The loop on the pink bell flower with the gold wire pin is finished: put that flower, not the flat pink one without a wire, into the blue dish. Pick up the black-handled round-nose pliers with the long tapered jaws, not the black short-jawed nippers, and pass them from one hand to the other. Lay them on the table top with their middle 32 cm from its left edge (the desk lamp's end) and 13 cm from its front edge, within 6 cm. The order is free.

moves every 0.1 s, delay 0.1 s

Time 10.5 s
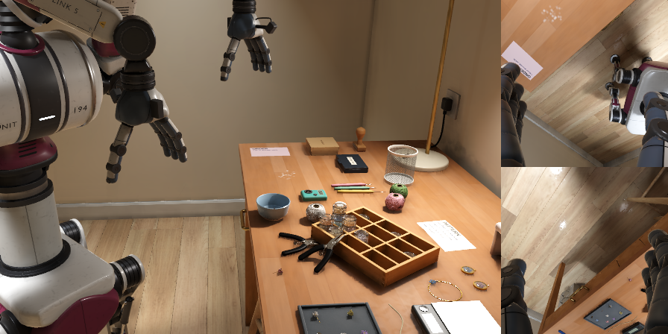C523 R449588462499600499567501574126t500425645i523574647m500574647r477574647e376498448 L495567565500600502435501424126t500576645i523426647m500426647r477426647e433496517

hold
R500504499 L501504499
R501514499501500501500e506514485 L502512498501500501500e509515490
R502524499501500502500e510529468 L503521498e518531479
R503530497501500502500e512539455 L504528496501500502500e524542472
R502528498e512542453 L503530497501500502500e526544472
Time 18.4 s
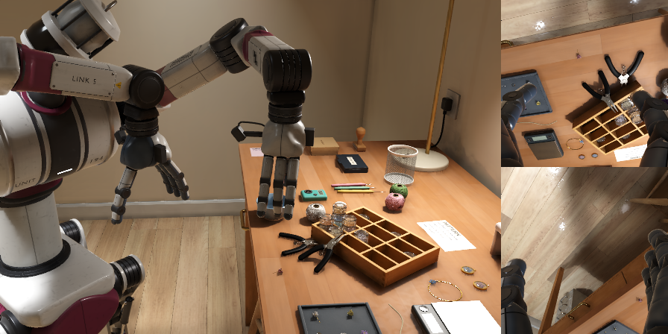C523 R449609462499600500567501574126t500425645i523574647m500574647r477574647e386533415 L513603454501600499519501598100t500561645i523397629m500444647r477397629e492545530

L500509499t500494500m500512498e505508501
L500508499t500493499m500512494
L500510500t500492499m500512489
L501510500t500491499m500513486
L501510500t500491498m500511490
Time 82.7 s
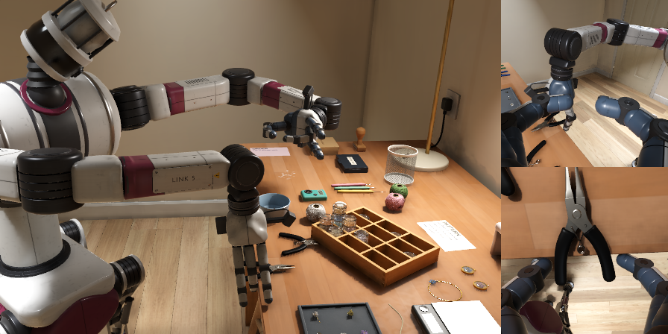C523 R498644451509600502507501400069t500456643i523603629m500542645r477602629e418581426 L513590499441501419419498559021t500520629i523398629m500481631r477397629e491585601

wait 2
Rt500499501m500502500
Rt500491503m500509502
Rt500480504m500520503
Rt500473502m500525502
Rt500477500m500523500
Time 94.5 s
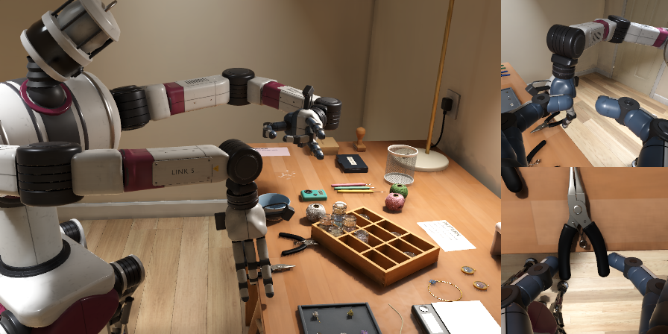C523 R498642451510599499511498401049t500465645i523596635m500531646r477596635e418578427 L513590499441501419419498559021t500520629i523398629m500481631r477397629e491585601

Rt500502500i500499501m500498500
Ri500502498m500499500r500501500
Rt500501500i500506495r500503498
Rt500503500m500495499r500504497
Rt500507499i500503498m500490498r500502498
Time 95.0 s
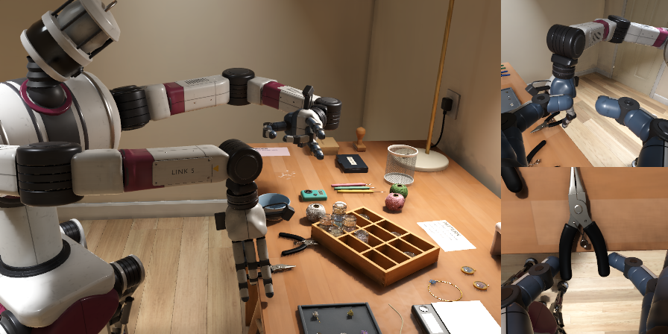C523 R498642451510599499511498401050t500465645i523593637m500533646r477594636e418578427 L513590499441501419419498559021t500520629i523398629m500481631r477397629e491585601

Ri500500499r500501499
Rt500507499i500498502m500491499r500499500
Rt500507499i500496503m500491499r500499501
Ri500493504
Ri500494504m500490498r500501499
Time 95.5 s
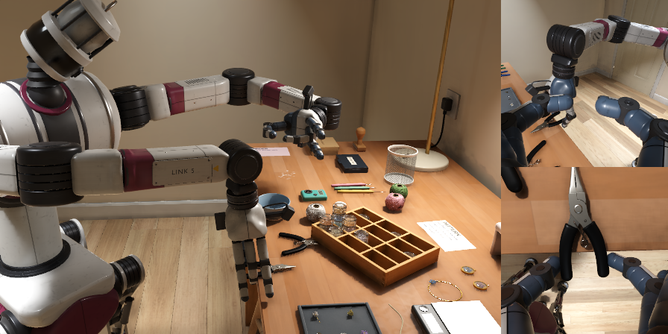C523 R498642451510599499511498401046t500467645i523592638m500531646r477588641e418578427 L513590499441501419419498559021t500520629i523398629m500481631r477397629e491585601

Ri500497502
Ri500496502
Ri500497502r500497502
Ri500498501r500495503
Ri500498501
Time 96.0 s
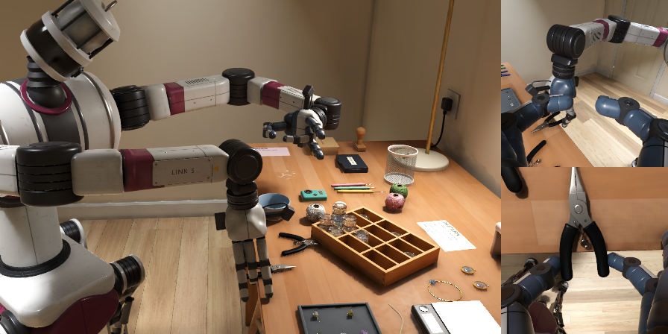C523 R498642451510599499511498401046t500467645i523585642m500531646r477588641e418578427 L513590499441501419419498559021t500520629i523398629m500481631r477397629e491585601

Ri500499500r500498501e501508499
Ri500499501r500499500e501513498
R500500500i500498501r500499500e501512499
R500498500r500498501e501506500
R501497500i500501499r500496502
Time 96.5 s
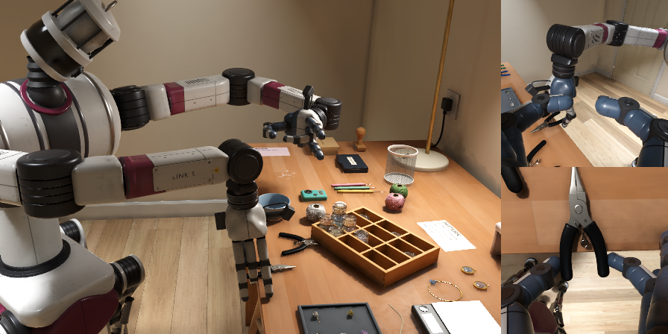C523 R498642451510599499511498401046t500467645i523583644m500531646r477583643e418582426 L513590499441501419419498559021t500520629i523398629m500481631r477397629e491585601

R501495500i500500499
R501493501i500499500
R500493500
R501495500500500499500i500496502r500498500
R503497499
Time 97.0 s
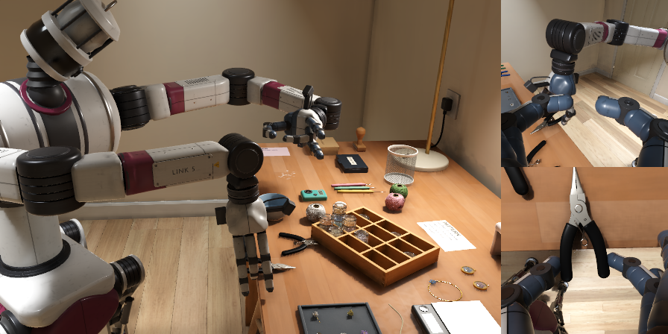C523 R498639451511599499511497401046t500467645i523581644m500531646r477580645e418581427 L513590499441501419419498559021t500520629i523398629m500481631r477397629e491585601

R505498500500500498500
R506498501500500497500
R507498502500500497500
R508499502501500498500
R508499502501500498500
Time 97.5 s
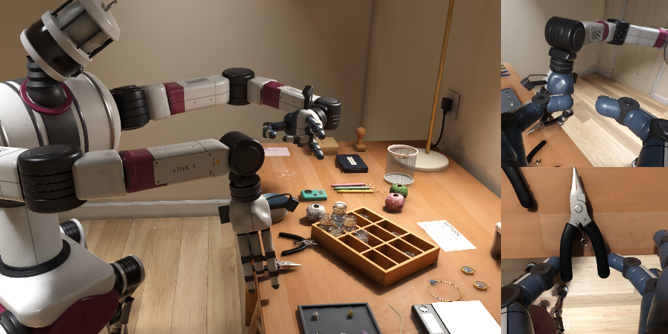C523 R501638451515599499511497401046t500467645i523578645m500531646r477578645e418581428 L513590499441501419419498559021t500520629i523398629m500481631r477397629e491585601

R507499501
R505499500
hold
hold
hold
Rt500510498m500484496
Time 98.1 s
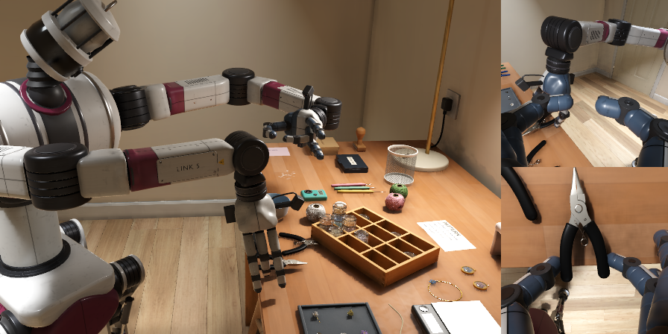C523 R504637452516599500511498401046t500467645i523578645m500531646r477578645e419581430 L513590499441501419419498559021t500520629i523398629m500481631r477397629e491585601

Rt500511498
Rt500512498m500483496
hold
Rr500500501
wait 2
Lt500501501
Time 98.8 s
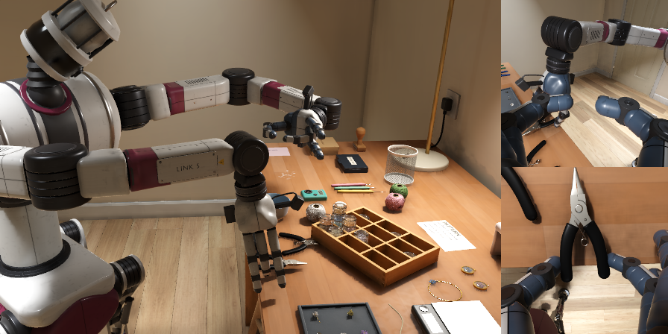C523 R504637452516599499511498401045t500468645i523578645m500530646r477579645e419581430 L513590499441501419419498559021t500520629i523398629m500481631r477397629e491585601

Lt500509509m500491508
Lt500526517m500473516
Lt500543516m500458516
Lt500546508m500455507
Lt500532501
Lt500519498m500484498
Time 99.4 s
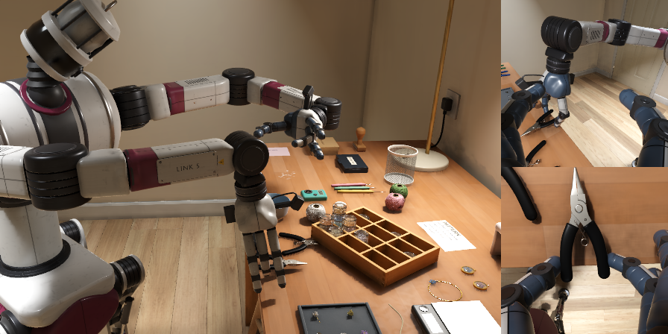C523 R504637452516599499511498401045t500468645i523578645m500530646r477578645e419581430 L513590499441501419419498559109t500563647i523398629m500436648r477397629e491585601

Lt500509498
Lt500504499
R500500501500500499500 Lt500495499m500507500
R501499501500499498500 L501501499t500489500m500512500
R502498500501498497500 L502502497t500489500m500511500
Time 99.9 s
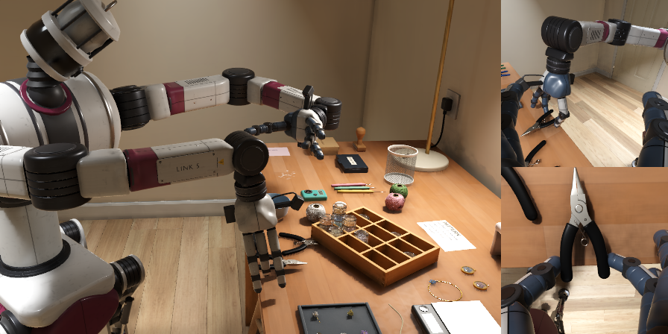C523 R504637452516599499511498401045t500468645i523578645m500530646r477578645e419581430 L513590499441501419419498559126t500574645i523398629m500428647r477397629e491585601

R503498500502497495500 L504502496t500490499m500510499
R504497500503496493500 L505503495t500492499m500511499
R504497500503495491500 L505503494t500494500m500511500
R505497500504494490500 L505503493499500500500t500494500m500512500
R505497501504494490500 L505503493t500494500m500513500
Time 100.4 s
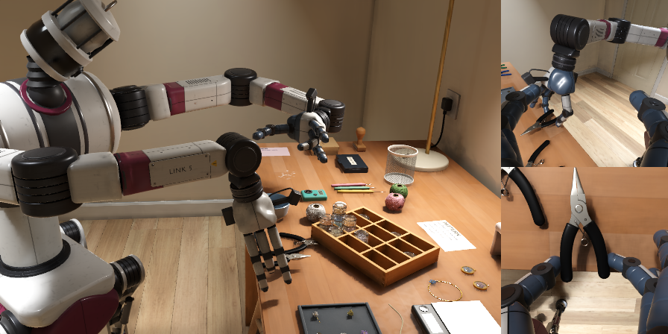C523 R506636452529596505518500402045t500468645i523578645m500530646r477578645e415581422 L515591496441501419419498559093t500559645i523398629m500448646r477397629e493585597

R504497501504495491500e491508483 L505504493499500501500t500492500m500512500
R504496501504495491500 L505504493t500491500m500512500
R505496499504495490500 L505505492t500491499m500512500
R505496500503494490500 L505504492t500491500m500512500
R504495500503494490500 L505503492t500491500m500512500
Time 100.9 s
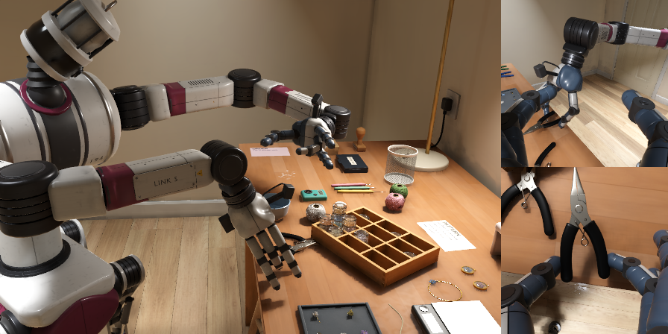C523 R509634452543589514527502404045t500468645i523578645m500530646r477578645e411584415 L517593493441500420420499559068t500550645i523398629m500464647r477397629e495585594

R504496499504495491500 L505503492499500500500t500491500m500505500
R504496499504495491500 L504503492t500490500m500505500
R504496500504494490500 L505503493t500489500m500503500
R504495500504494490500 L505503493500500501500t500488500
R504495500505495491500e492515490 L504503492t500488500
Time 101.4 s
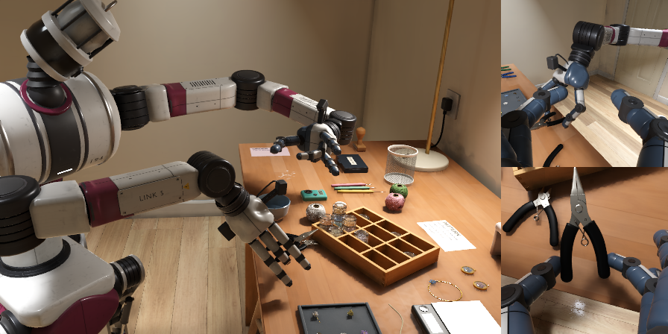C523 R512632452556580524537502407045t500468645i523578645m500530646r477578645e407588408 L520595489441499420420499559045t500537645i523398629m500475647r477397629e498585589

R504496500506495492500 L504504492t500497499i500501501m500506499r500501501
R504496499507494492500 L505503492499500500500t500499500i500499500m500501500r500500499
R504496499507494491500 L505503493t500497499i500500501m500502499r500501500
R503496500506495491500 L506504493t500492499i500503503m500507498r500502502
R503496500506495492500 L505504492t500496500i500501501m500498500r500499499
